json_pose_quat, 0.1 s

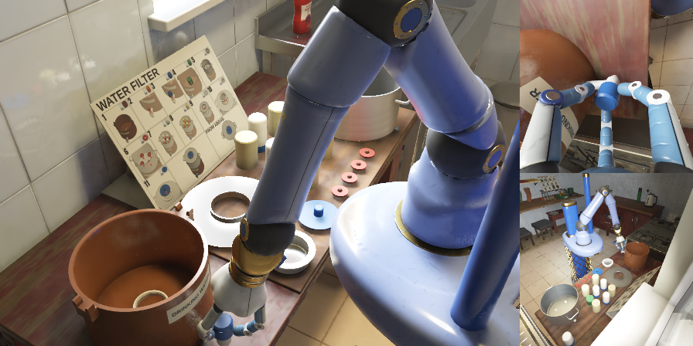R 253 348 83, 27 15 -95, -85 51 -16, 41, tips 0 -28 147, 24 14 146, -25 14 146. Base. Camera -144 671 805, 54 -57 -62, -73 -68 -1
{"arm": {"position": [0.253, 0.348, 0.083], "rotation": [0.156, -0.494, 0.855, -0.001], "gripper": 0.041, "thumb": [0.000, -0.028, 0.147], "index": [0.024, 0.014, 0.146], "middle": [-0.025, 0.014, 0.146]}, "base": [0.000, 0.000, 0.000]}

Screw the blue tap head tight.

{"arm": {"position": [0.252, 0.347, 0.082], "rotation": [0.152, -0.553, 0.819, 0.009], "gripper": 0.040}}
